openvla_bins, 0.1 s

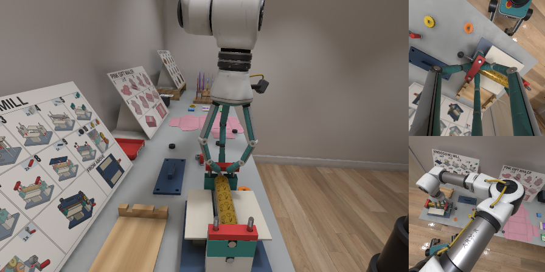R 41 67 456, -6 92 38, 3 39 -92, 20, tips 0 -21 199, 12 8 198, -12 8 198. Base. Camera 364, 5 -92 -38

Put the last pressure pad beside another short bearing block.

127 132 129 128 128 128 7 128 128 128 128 128 128 128 128 128 128 128 128
